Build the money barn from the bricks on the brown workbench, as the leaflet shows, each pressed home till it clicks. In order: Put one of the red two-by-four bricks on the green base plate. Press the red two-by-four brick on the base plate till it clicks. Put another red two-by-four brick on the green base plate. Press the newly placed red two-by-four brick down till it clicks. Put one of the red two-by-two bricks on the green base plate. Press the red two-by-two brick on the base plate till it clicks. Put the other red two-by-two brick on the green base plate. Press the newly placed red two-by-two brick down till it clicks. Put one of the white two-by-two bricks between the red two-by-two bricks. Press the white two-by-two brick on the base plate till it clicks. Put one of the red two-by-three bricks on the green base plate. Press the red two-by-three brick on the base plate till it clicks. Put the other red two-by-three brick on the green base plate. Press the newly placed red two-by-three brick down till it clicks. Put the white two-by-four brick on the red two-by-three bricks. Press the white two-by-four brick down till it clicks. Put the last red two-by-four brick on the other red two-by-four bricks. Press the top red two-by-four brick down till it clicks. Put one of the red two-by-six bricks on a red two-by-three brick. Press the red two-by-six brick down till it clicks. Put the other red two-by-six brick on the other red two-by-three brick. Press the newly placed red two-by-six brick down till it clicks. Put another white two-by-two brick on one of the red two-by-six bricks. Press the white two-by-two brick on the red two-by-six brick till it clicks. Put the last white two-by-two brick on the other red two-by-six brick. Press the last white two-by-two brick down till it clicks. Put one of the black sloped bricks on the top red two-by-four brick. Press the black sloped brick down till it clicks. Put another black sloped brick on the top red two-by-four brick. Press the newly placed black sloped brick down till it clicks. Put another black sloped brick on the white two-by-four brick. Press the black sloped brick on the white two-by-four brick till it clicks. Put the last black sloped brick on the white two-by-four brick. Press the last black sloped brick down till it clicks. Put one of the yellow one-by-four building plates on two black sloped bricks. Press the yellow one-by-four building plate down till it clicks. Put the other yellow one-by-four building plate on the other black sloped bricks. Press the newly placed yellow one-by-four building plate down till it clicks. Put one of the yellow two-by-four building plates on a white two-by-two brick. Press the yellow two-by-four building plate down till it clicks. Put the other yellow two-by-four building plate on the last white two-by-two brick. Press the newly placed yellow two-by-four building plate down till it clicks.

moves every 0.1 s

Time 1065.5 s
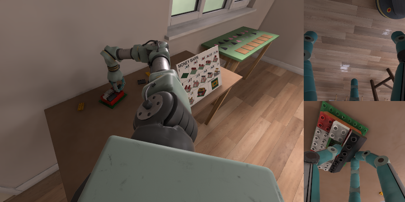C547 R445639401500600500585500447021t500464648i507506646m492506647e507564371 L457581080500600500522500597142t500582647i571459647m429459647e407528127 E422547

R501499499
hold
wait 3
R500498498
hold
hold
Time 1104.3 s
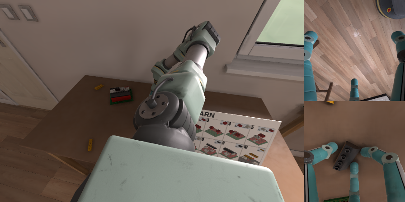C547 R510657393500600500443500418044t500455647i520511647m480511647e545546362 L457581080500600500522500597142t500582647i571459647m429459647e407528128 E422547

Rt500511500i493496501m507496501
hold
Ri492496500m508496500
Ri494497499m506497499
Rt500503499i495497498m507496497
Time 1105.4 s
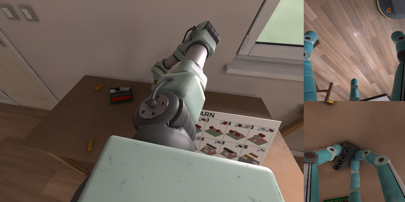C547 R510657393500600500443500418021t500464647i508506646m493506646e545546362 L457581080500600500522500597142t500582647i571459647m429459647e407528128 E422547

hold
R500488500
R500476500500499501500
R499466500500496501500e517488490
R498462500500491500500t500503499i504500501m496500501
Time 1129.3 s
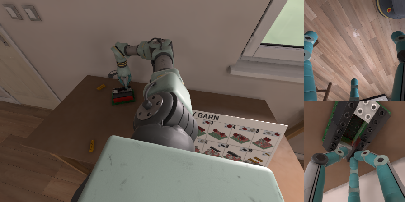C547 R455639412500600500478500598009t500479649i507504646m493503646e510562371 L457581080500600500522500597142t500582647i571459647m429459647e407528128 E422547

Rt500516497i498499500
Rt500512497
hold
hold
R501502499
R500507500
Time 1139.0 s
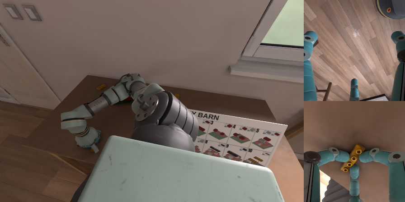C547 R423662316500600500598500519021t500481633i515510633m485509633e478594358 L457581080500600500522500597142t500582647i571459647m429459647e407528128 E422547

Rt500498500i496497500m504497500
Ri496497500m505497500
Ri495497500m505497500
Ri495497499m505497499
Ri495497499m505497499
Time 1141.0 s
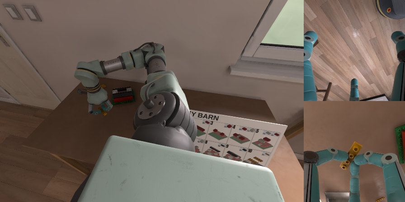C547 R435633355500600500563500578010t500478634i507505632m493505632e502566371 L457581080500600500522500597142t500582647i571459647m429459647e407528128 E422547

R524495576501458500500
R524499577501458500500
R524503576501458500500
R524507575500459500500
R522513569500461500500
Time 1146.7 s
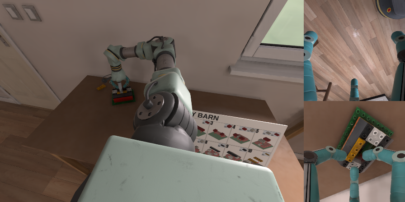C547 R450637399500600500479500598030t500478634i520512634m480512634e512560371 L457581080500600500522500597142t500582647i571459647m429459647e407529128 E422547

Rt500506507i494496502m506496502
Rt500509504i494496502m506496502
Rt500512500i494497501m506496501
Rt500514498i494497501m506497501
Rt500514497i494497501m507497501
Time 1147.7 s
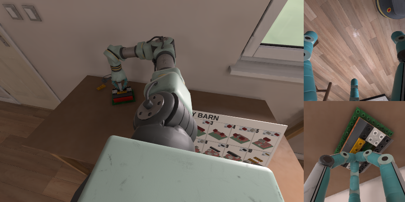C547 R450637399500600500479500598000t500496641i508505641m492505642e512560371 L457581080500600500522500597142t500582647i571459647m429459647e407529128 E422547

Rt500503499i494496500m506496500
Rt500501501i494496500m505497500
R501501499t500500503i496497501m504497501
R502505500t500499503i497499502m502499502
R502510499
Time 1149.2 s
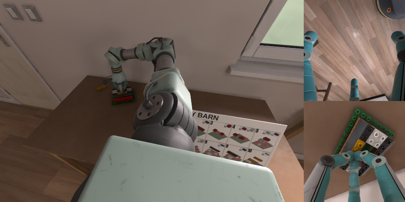C547 R450640400500600500479500598000t500492647i506503647m494503647e512561372 L457581080500600500522500597142t500582647i571459647m429459647e407529128 E422547

hold
Rm501500499
hold
R502500499t500497497i506504495m493504495
R505490499t500486491i517510489m479513485
R511478497500502500500t500484487i517510488m481511486
R529468493500506500500t500484490m487508492
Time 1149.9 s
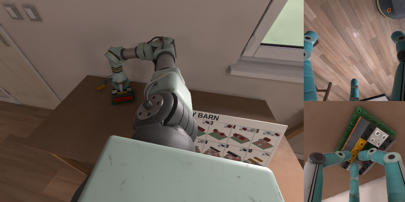C547 R451638399500600500479500598025t500482638i518510636m480512634e513560371 L457581080500600500522500597142t500582647i571459647m429459647e407528127 E422547

R549468487500511500500t500490494
R566475482500516500500t500495499e558459489
R575482480500520500500t500498499i501500499e562459483
R578489479500523500500t500499499
R578493479499525500500
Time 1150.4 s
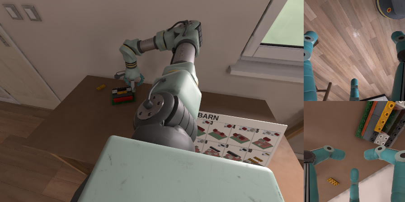C547 R476628393500600501501499600040t500472633i524514633m476514632e536544366 L457581080500600500522500598142t500582647i571459647m429459647e407528128 E422547

R578497479499525500500
R578500479499525500500e555473466
R579503479500524500500e552479464
R579506478500525500500e550485462
R578510479500524500500e547489461
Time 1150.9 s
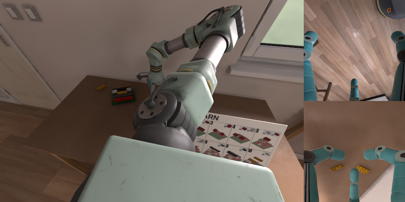C547 R508629384500600500536499593040t500472632i524514632m476514632e558533352 L457581080500600500522500597142t500582647i571459647m429459647e407528128 E422547

R577514479500525500500e543494461
R575519480499524500500e540500462
R573524481499524500500
R565531483500523500500
R554536486500522500500
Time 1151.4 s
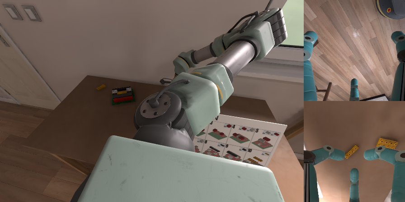C547 R538637376500600500566500575040t500472632i524514632m476514632e574533337 L456581080500600500522500597142t500582647i571459647m429459647e406528128 E422547

R537536490500518500500e515525489
R522532494500513500500
R510521497
R504511499
hold
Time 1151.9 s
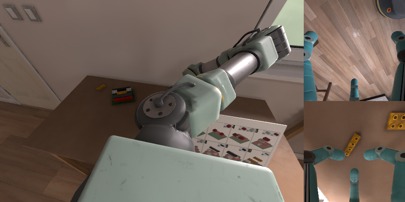C547 R548650373500600500578500562040t500472632i524514632m476514632e578541334 L456581080500600500522500597142t500582647i571459647m429459647e406529128 E422547

hold
hold
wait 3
R501499501
hold
hold
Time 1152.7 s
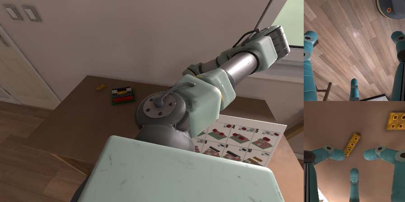C547 R548650373500600500578500562040t500472632i524514632m476514632e578541334 L456581080500600500522500597142t500582647i571459647m429459647e406529128 E422547

hold
R500504499500501500500
R499510499
R499518499
R500523500
R500525500
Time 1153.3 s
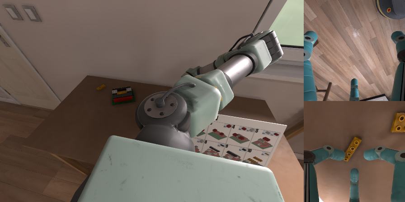C547 R548656373500600500579500562040t500472632i524514632m476514632e577544336 L456581080500600500522500597142t500582647i571459647m429459647e406529128 E422547

R501523500
R500517500
R501512500
R501506500e501508499
hold
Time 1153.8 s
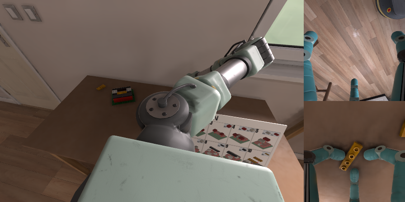C547 R548662373500600500579500562040t500472632i524514632m476514632e576549338 L456581080500600500522500597142t500582647i571459647m429459647e406528128 E422547

hold
hold
hold
hold
Rt500505500i496498500m504497500
hold
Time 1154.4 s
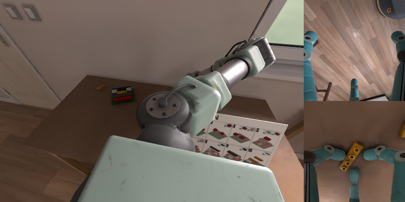C547 R548661373500600500579500562037t500474632i523513632m477513632e577549337 L456580080500600500522500597142t500582647i571459647m429459647e406528128 E422547

hold
Rt500503500i496498500m504498500
Ri496498500m504498500
Rt500502500i496498500m504498500
Rt500503500i496498500m504498500
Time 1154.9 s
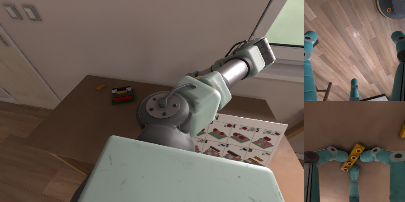C547 R548661373500600500579500562025t500479632i517510632m482510632e577550337 L456580080500600500522500597142t500582647i571459647m429459647e406528128 E422547

Rt500503500i496498500m504498500
Rt500504500i496498500m504498500
Rt500499500i496498500m504497500
Rt500498500i496497500m504497500
Ri496497500m505497500
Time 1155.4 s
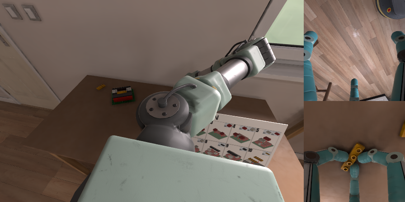C547 R548661373500600500579500562018t500479633i513508633m487508633e577549337 L456580080500600500522500597142t500582647i571459647m429459647e406528128 E422547

Ri496497500m505497500
Ri495497500m505497500
Rm505497500
Ri495497499m505497499
Ri495496499m505496499
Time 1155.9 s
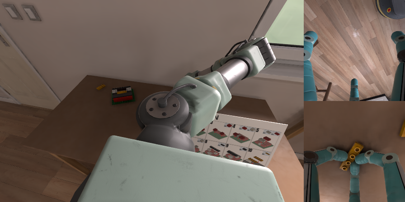C547 R548661373500600500579500562012t500477633i508505633m493505634e577549337 L456580080500600500522500597142t500582647i571459647m429459647e406528128 E422547

Rt500503499i498498498m502498498
R500498500t500506498i496497496m504497496
R500489499t500509496i494495493m507495493
R499476500t500509496i492494493m508494493
R494458502500502500500
R486446505500506500500e499465495
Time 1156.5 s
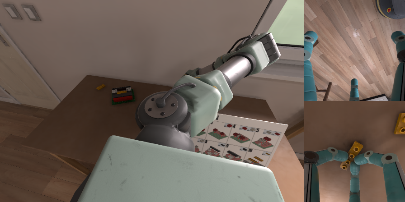C547 R547655373500600500579500561010t500478633i507505633m493505633e577544336 L456580080500600500522500597142t500582647i571459647m429459647e406528128 E422547

R468443511500515500500e492468503
R452449517500525500500e485478513
R437460522500534500500e476492526
R430470525500540500500e470503533
R426477526500543500500e464510538
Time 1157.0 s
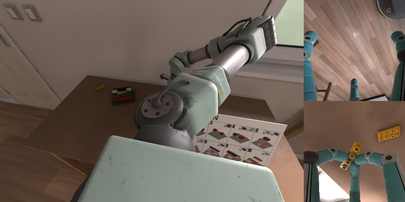C547 R528636380500600500595500530010t500478633i507505633m493505633e571537342 L456581080500600500522500597142t500582647i571459647m429459647e406528128 E422547

R425483527500545501500e459515540
R424486526500545501500e453518541
R424489526500545501500e450520539
R424493526500545500500e444523538
R423496526500545500500t500508495i493495494e440524535
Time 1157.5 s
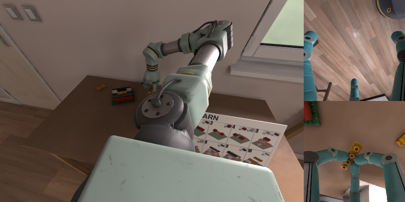C547 R497631392500600500594500467010t500478633i507505633m493505633e552544358 L457581080500600500522500597142t500582647i571459647m429459647e406529128 E422547

R423499527500545500500e435525532
R423501527501545500500
R424505526501545500500
R426508525501544500500
R433514522501541500500
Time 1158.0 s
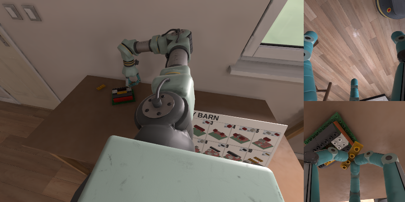C547 R465632403500600499556499417010t500479633i507505633m493505633e524554370 L457581080500600500522500597142t500582647i571459647m429459647e407528128 E422547

R443518520501536500500
R460522513501526500500
R476521508501517501500
R490515503
hold
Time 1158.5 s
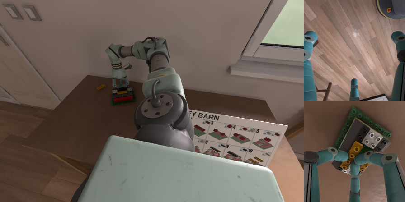C547 R449641409500600500522500402010t500479633i507505633m493505633e505562371 L457581080500600500522500597142t500582647i571459647m429459647e407528127 E422547

hold
hold
hold
hold
hold
hold
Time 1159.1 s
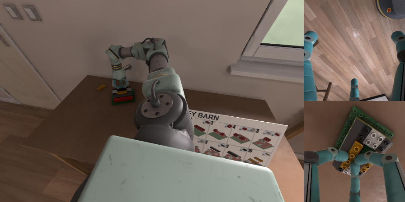C547 R448642409500600500521500402010t500479633i507505633m493505633e504562371 L457581080500600500522500597142t500582647i571459647m429459647e407528127 E422547

R501498499
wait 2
R500499498504500502500
R499501497507501504500
R499504496507500504500
R500507497
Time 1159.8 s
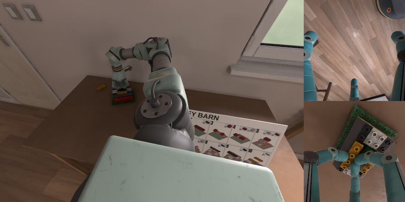C547 R447642409497600506521507402010t500479633i507505633m493505633e507561372 L457581080500600500522500597142t500582647i571459647m429459647e407528128 E422547

R501507499
R501507499i494495495
R500503499
hold
R501499499
R502499499
R501499500
hold
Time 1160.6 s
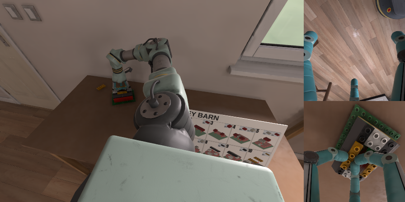C547 R448645409496600507521508403010t500479633i507505633m493505633e507562372 L457581080500600500522500597142t500582647i571459647m429459647e407528128 E422547

hold
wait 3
Rt500506496i495496497m506495495
R501497499t500502499i498499499m502498499
R501493499t500499500i501500500m499500500
R501488500t500498500i502501500m498501500
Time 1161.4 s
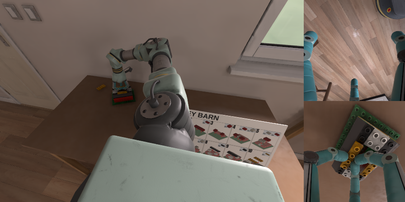C547 R448644409496600507521508403011t500478633i507505633m493505633e507562371 L457581080500600500522500597142t500582647i571459647m429459647e407528127 E422547

R501481502496500498500t500496500i503502500m497502500
R501478503493500496500t500494500i509505500m491505500
R500481505493500496500t500493500i513507500m486507500
R501487506t500497500
R501494505t500502500
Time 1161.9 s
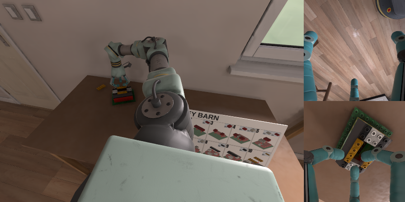C547 R448637411500600500521500402034t500471633i520512633m480512633e504561372 L457581080500600500522500597142t500582647i571459647m429459647e407528127 E422547

hold
R501498500
Rt500501499
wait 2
Rt500510504i494496502m506496502
Rt500506507
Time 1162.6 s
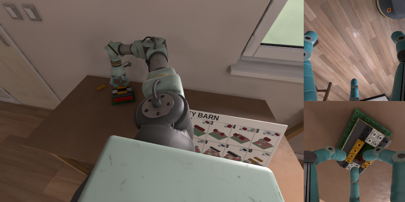C547 R448637411500600500521500402033t500476633i521513634m479513634e504561372 L457581080500600500522500597142t500582647i571459647m429459647e407528127 E422547

Rt500507506i494496502m506496502
Rt500511502i494496502m506496502
Rt500513500i494496502m506496502
Rt500514498i494496501m506496501
Rt500512497i494496501m506496501
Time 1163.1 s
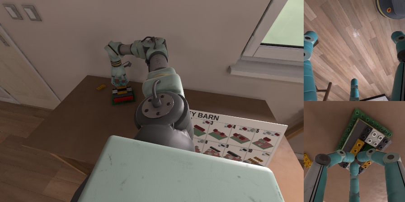C547 R448637411500600500521500402007t500493638i512507637m488507637e504561372 L457581080500600500522500597142t500582647i571459647m429459647e407528127 E422547

Rt500508499i494496501m507497501
Ri494496501m507497501
Rt500503500i494496501m506496501
Rt500503499i494496500m506496500
Rt500503499i494496500m506496500
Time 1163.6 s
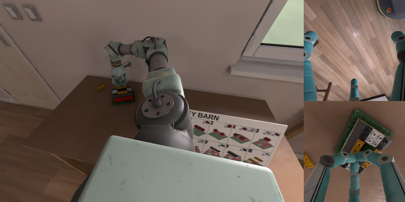C547 R448637411500600500521500402000t500496641i508505642m492505642e504561372 L457581080500600500522500597142t500582647i571459647m429459647e407528127 E422547

Rt500502500i494496500m506496500
Rt500501502i495497501m505497501
R501501499t500500502i496498501m504498501
R501505499t500499502i497499501m503499501
R501509499
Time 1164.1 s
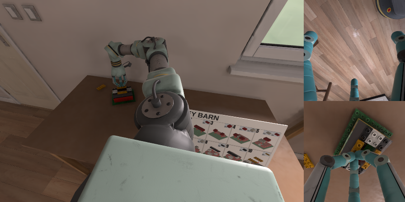C547 R448638411500600500521500402000t500494645i508504646m492504646e504561372 L457581080500600500522500597142t500582647i571459647m429459647e407528127 E422547

R501512499
R501513500
R501515500i495498498m505498498
R501513501i493498497m506498498
R501513501i491499497m508498497
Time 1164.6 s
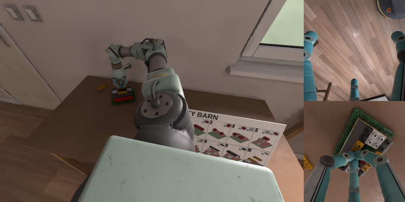C547 R447640412499600500521501402000t500492646i507502645m493503646e502562373 L457581081500600500522500597142t500582647i571459647m429459647e406529129 E422547

R501510502i489500497m509499497
R501504502i488500497m510499497
R501501501i488501497m511500497
R501501501
hold
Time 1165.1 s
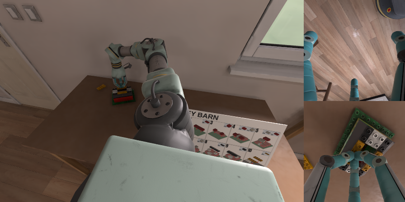C547 R448640411500600500521500402000t500492646i506504647m494504647e503562372 L457581080500600500522500597142t500582647i571459647m429459647e407528128 E422547

Ri500499499m501499499
hold
hold
R504490500t500498498i506504495m494503495
R510479499500501500500t500485492i521512487m476514484
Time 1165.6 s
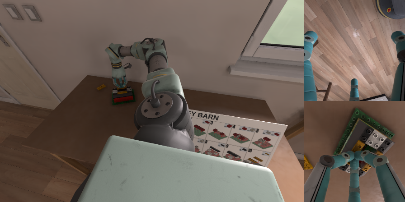C547 R448640411500600500521500402001t500492646i508504645m493504646e503562372 L457581080500600500522500597142t500582647i571459647m429459647e407528128 E422547

R528469499500503500500t500479488m478513486
R548468497500506500500t500481490i517510492m483510492
R566474496500509500500t500487495i508505497m493504498
R574481495500511500500t500494497
R578489495500512500500t500497498e564482487
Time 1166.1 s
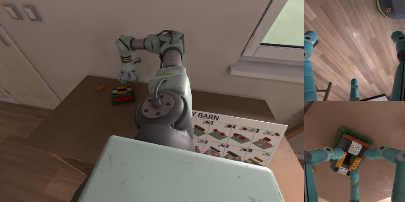C547 R467629410500600501513501401048t500469634i527516633m472516632e523554370 L457581080500600500522500597142t500582647i571459647m429459647e407528127 E422547

R578493495499512500500t500499499e562485483
R578498495499512500500
R578500495499513500500
R579504495500513500500
R579506495500513500500t500500499e547493475
